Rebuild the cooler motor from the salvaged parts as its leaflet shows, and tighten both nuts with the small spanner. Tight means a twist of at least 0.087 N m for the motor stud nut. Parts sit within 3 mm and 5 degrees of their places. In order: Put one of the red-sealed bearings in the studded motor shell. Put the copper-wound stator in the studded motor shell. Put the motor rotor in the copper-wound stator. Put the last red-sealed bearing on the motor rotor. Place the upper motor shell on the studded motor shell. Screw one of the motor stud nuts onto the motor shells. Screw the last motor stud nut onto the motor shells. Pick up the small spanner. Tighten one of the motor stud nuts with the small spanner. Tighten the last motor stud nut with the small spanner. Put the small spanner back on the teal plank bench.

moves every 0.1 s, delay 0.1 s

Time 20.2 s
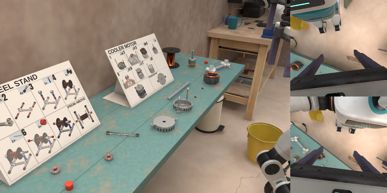C528 R652573551500600500499500400128e665541616 L633596490500600500499500400128e655553423

hold
R500498500 L500498500
R500492500e500492500 L500492500e500492500
R500483500e500483500 L500483500e500483500
R500477500e500478499 L500477500e500478500
R500475500e500478498 L500475500e500477501
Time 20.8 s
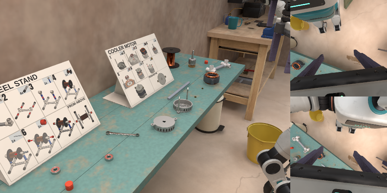C528 R652568551500600500499500400128e665538616 L633591490500600500499500400128e655550423

R500476500e500478499 L500476500e500478501
R500478500e500478500 L500478500e500479500
R500478500e500478500 L500479500e500479500
R500479500e500479500 L500479500e500479500
R500481500e500480501 L500480500e500479500
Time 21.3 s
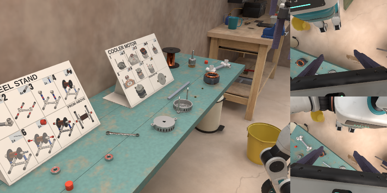C528 R651555551500600500499500400128e665525615 L633578490500600500499500400128e655537423

R500484500e500481502 L500484500e500481499
R500490500e500485503 L500490500e500486498
hold
hold
hold
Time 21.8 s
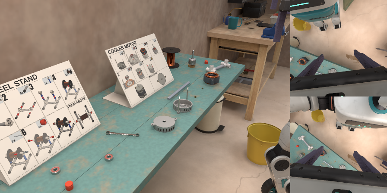C528 R652549551500600500499500400128e665517616 L633573490500600500499500400128e654529422

hold
hold
B501500502
B506500510
B513500522
B520501534
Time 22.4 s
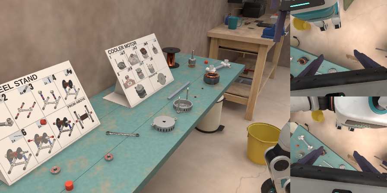C528 R651549551500600500500500400128e663517616 L633572490500600500500500400128e655529422

B526501545
B531501555
R499500499 L500500499 B536502563
B540503569
B542503574
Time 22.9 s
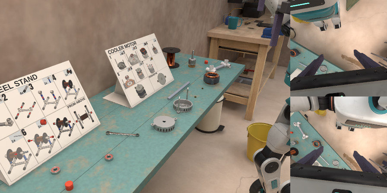C528 R631549536500600500518500402128e632517602 L625572473500600500518500402128e659529410

B543503576
B543503576
B542503574
B540503571
B536503565
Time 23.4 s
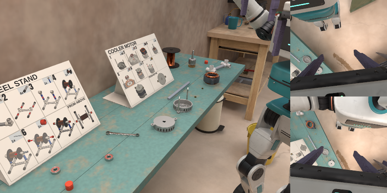C528 R607549507500600500545500411128e590517570 L619572444500600500545500411128e670529394

L501500500 B532502557
B527501548
B521500537
B515500526
B508500514
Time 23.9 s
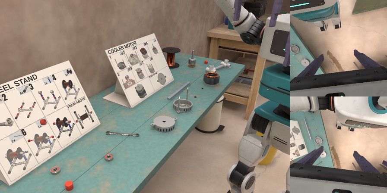C528 R596549482500600500563500422128e566517541 L620573423500600500563500422128e680529384

R501500502 L500499501 B505500501
B513500487
L499500501 B527500473
R496501498 B541499461
L496502498 B551498452
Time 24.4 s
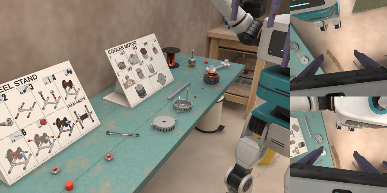C528 R591549479499600499561500421128e560517538 L614572420499600500561500421128e672529379

B558497446
B561497443
B559497444
L499500500 B554497449
B545498457
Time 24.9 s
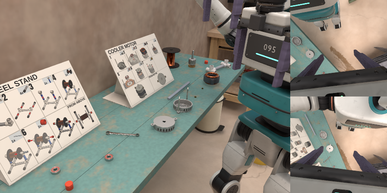C528 R561549477500600500544500410128e545517542 L572573415500600500544500410128e622529364

B533499468
B520499481
L503499500 B507499492
L503499500 B501500493
B500500484
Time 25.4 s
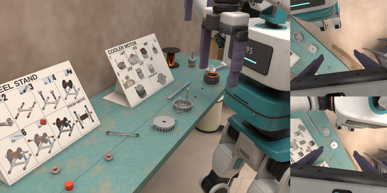C528 R546549479500600500534500406128e537517545 L550573416501600500535500406128e595529360

B503500472
B505500462
B507500453
L500500501 B507500445
B508500438
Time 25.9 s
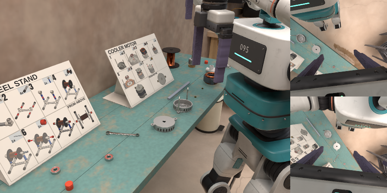C528 R546549488500600500524500403128e544517554 L543572424500600500524500403128e580529363

R500500501 B509500431
B509499427
B509499424
B510499422
B510500421
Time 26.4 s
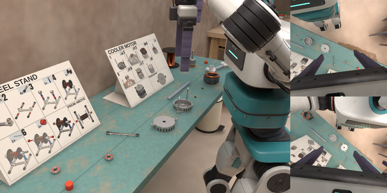C528 R547549506500600500497500400128e563517571 L528572446500600500497500400128e548529378

R500500500 L499500500 B510500422
B509499425
B509499429
B508499434
B507500440
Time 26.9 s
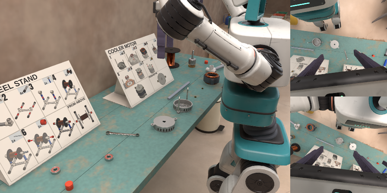C528 R555549526500600500469500405128e588517583 L518572474500600500469500405128e518529402

B506500448
B505500457
L500500499 B504500467
B503500477
R499500499 B502500487
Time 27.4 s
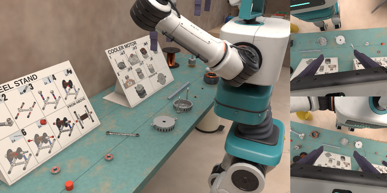C528 R562549537500600500452500413128e605517587 L517572492500600500452500412128e503529422

L500500499
hold
hold
hold
hold
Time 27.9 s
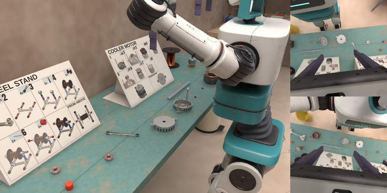C528 R563549538500600500450500414128e607517587 L517572494500600500450500414128e501529424

L494508493500500500460
L488517485500500500460
L481527477500500500460
L476533471500501500500
L474537468
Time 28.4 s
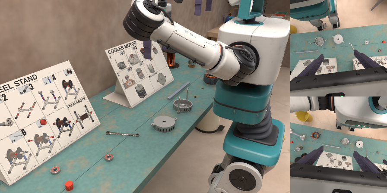C528 R563549538500600500450500414128e607517587 L510581487500600500449500414117e499535417

L474538467500501500460
L474537467500501500460e504527463
L473537467499500500480e507524465
L473538467499500501500
L474538467
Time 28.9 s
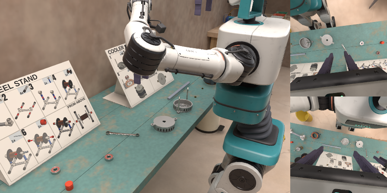C528 R563549538500600500450500414128e607517587 L496602468501600500448500414046e500550397

L474537467500501500500
L473537467
L473537467
L473537467
L473538468499501501500
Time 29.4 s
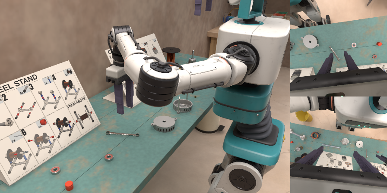C528 R563549538500600500450500414128e607517587 L481623450501600501447501415046e507563381

L473538468
L474536469
L477532471
L482525478500500501500
L488517485
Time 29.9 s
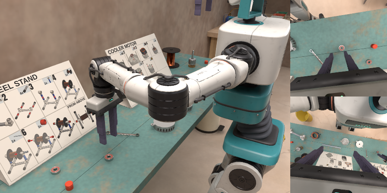C528 R563549538500600500450500414128e607517587 L468642433501600500446500416046e513569375

L494508492
L498502498500500501500
hold
hold
hold
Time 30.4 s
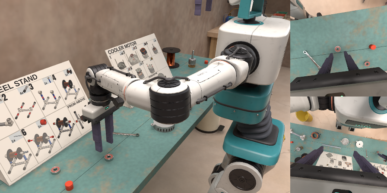C528 R563549538500600500450500414128e607517587 L465645431500600500446500416046e514570374

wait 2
L503509499
L507518498
L508522497
L506521497
L503517498
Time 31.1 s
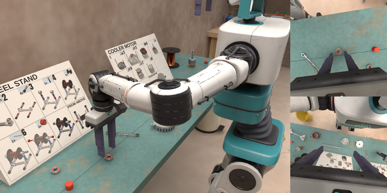C528 R563549538500600500450500414128e607517587 L468652430500600500446500416046e515571373

L501511500
L500505500
hold
hold
L500500500500500500482
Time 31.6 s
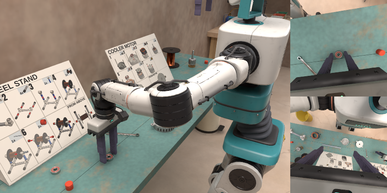C528 R563549538500600500450500414128e607517587 L469657429500600500446500416046e515572373

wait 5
L500500500500500500497
hold
hold
R504506511500503500500e514501505 L502491505
R508513523500507500500e530501510 L506483512e498495502
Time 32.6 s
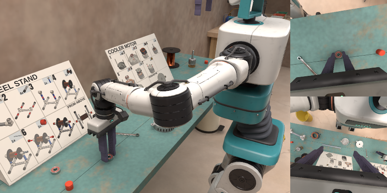C528 R563549538500600500450500414128e607517587 L468657429500600500446500416031e515572373

R513520535500511500500e537508517 L513483529e491493509
R516525544500514500500e536519523 L520488544
R516528549500515500500e534528525 L523490552
R517528549500516500500e533531523 L524490553
R517528548500516500500e532532520 L524490553501500499500
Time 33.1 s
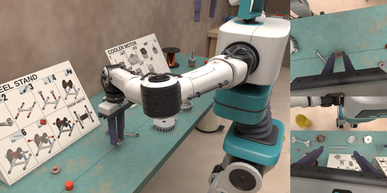C528 R570561557500600500433500426128e625525597 L476650447500600500446499416031e508569380

R517528549500515500500e531533517 L524490553
R517528550501515499500e530533513 L525490553
R518528549501516499500e529532509 L527489552
R517527547501515500500e528527504 L530489549
R516525543501514500500e526525502 L533490546
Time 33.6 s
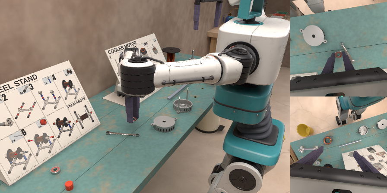C528 R579576584500600499414500450128e642543606 L490644476500600500446500416031e495566402

R512519534501511500500e518517500 L537490543
R507513523501507500500 L540490540
R503506512501503500500 L543490538
L544490537e500491550
L545490537e504489552
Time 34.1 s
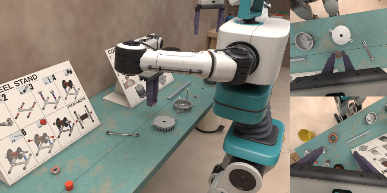C528 R584586600500600499406500465128e651552606 L511638499500600500446500416031e490563428

L545489536
L544490535
L540491533
L531493525
L521495517
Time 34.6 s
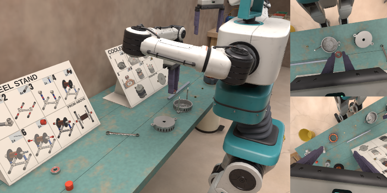C528 R584586600500600500406500465128e651552606 L535633519500600500446500416031e494558456

L510497509
hold
L500500500
hold
hold
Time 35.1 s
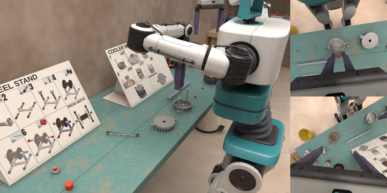C528 R584585600500600500406500465128e651552606 L541632523500600500446500416031e497558462

hold
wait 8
L509504498
L518509497
L515518497499501501500e504504510
L507526499e501509506
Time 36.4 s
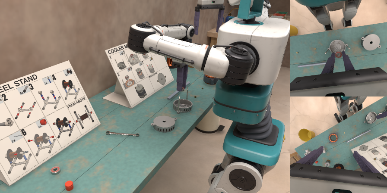C528 R584586600500600500406500465128e651552606 L544634522500600500446501416031e498558464

L502531500500500500500e500516505
L500531500e500516504
L500528499
L500523500
L500512500
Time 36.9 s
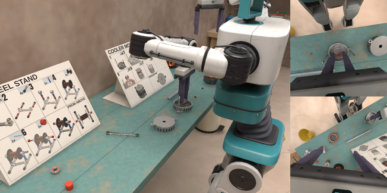C528 R584586600500600500406500465128e651552606 L546649522500600500446499416031e498565467

hold
L500500500
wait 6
L500500500
L501502500
L501504500500499499500
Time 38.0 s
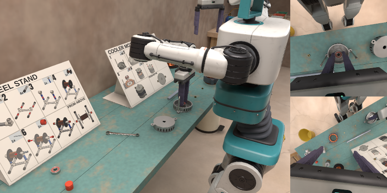C528 R584586600500600500406500465128e651552606 L546653522500600500446500416031e498567467

L501504500
L500504500500500500500
L500504500
L500503500
hold
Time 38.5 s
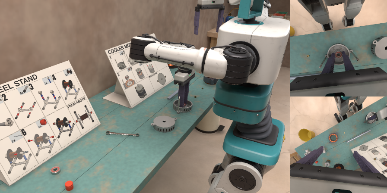C528 R584586600500600500406500465128e651552606 L546655522500600500446500416031e498569467

hold
hold
L500500500500500500513
hold
hold
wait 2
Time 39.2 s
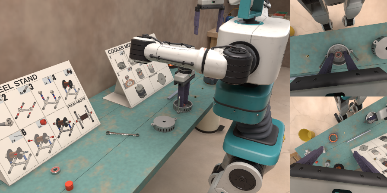C528 R584586600500600500406500465128e651552606 L546655522500600500446500416044e498569467

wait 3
R504513500500504500488 L500487500
R509529501500508500500 L500473500
R513544502500512500500 L500463500
R516553501500515500500 L500459500
R517558501500517500500 L499459498e499476492
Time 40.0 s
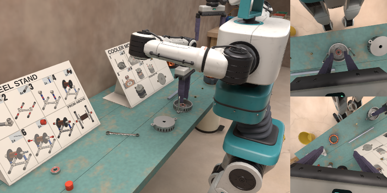C528 R588597600500600500403500476121e656560606 L546645522500600500446500416044e498564466

R517560502500517500500 L496462494e499478490
R517558502500516500500 L490469485e495483481
R516554501500515500500 L483477475e490488469
R512542500501511500500 L475486463e486494455
R509528500501508500500 L470492454
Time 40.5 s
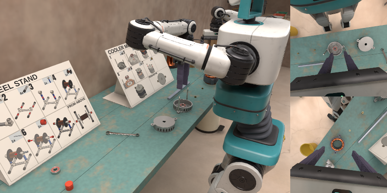C528 R597629601500600500400500507116e670578599 L542626516500600500446500416044e496554456

R504514500 L468495451
R501504500 L467495451
L467495451
L467495450
L467495450e514506434
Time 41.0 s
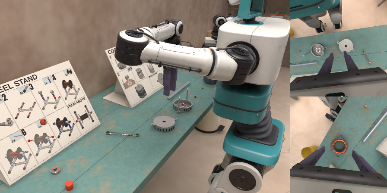C528 R599637601500600500401500514116e673581597 L525623490500600501446501416044e491556422

Re499497501 L467495450
L467495450
L467495451
L466495451
L466495451
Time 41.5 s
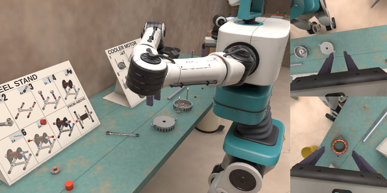C528 R599636601500600500401500514116e674580597 L507620463501600501446501416044e503562388

L468495452
L470495455
L476496465
L483498476
L491499488
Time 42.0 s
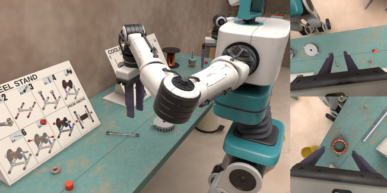C528 R599636601500600500401500514116e674580597 L491617439501600501446501416044e518568370

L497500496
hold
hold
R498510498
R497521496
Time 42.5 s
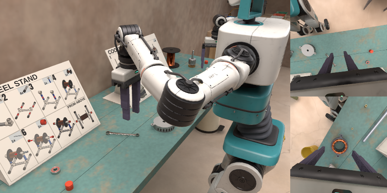C528 R599637601500600501401500514116e673580597 L489617436500600500446500416044e519568369

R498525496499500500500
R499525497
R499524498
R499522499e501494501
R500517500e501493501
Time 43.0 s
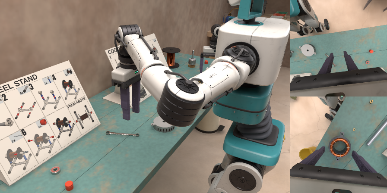C528 R598650600501600499401501514116e673578597 L489617436500600500446500416044e519568369

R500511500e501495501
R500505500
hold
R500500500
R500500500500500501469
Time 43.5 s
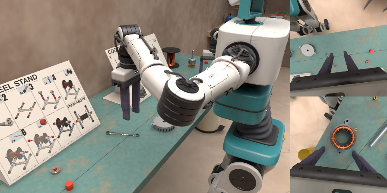C528 R598655600500600500401500514116e672576598 L489617436500600500446500416044e519568369

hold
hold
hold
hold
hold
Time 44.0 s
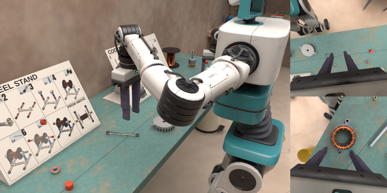C528 R598655600499600500401500514085e673577598 L489617436500600500446500416044e519568369

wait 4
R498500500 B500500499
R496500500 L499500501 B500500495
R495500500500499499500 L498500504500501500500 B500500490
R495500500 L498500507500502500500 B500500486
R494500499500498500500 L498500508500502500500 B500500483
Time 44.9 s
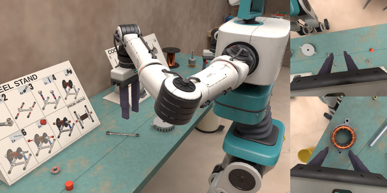C528 R599655600500600500401500515085e673576598 L488617438500600500445500417044e517568371

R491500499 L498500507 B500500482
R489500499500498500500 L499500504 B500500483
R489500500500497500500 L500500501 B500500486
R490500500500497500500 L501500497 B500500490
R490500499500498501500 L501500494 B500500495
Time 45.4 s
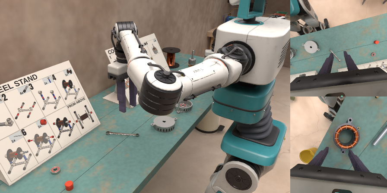C528 R602655600500600500401500517085e675573598 L485617449500600500438500421044e508567379

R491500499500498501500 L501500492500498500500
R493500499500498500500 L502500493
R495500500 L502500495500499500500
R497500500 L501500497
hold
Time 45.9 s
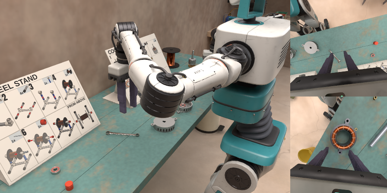C528 R598655600500600500401500514085e672571600 L486617446500600500439500421044e510568378

hold
R500500500500500500531
hold
hold
hold
hold
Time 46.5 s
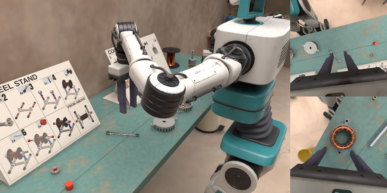C528 R598655600500600500401500514112e672571600 L486617446500600500439500421044e510568377

hold
hold
R498500493
R496500484500501500500
R495500478500502500500
R494500475500502500500
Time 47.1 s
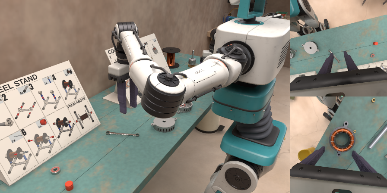C528 R597655596500600500401500515116e671571601 L486617446500600500439500421044e510568377

R494500475500502500500
R494500475
R494500475500502500500
R494500475
R495500479499501500500
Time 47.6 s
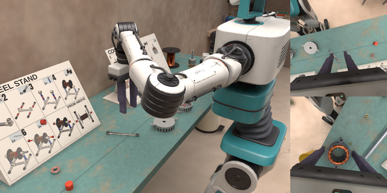C528 R594655583500600500402500519116e664569604 L486617446500600500439500421044e510568377

R496500484499501500500
R499500499500501500500
R503500517
R505500523
R505500519
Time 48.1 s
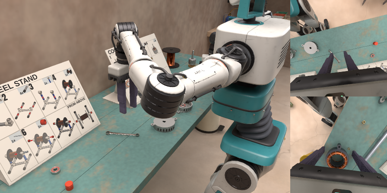C528 R593655580500600500402500521116e661569605 L486617446500600500439500421044e510568377

R503500511
hold
hold
R500500500500500500469
hold
hold
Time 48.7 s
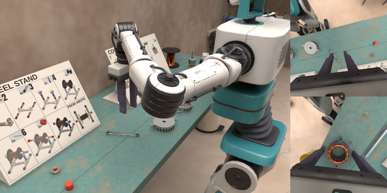C528 R594655585500600500402500520116e665570603 L486617446500600500439500421044e510568377

hold
hold
hold
hold
hold
R497489497500501500490
